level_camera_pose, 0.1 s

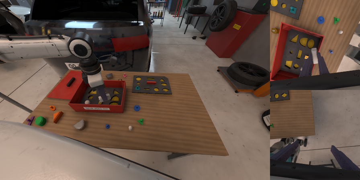R 442 192 64, 0 100 0, 96 0 -29, 128. L -160 383 285, 1 100 -1, 40 -1 -91, 19. Base. Head 17 49. Camera 525, 0 76 65, 100 0 0
R610548266500600500596500471128 L460596321501600499540499409019 B500500500 E500500

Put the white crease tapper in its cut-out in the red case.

L453599332500600500525500403000 E499500
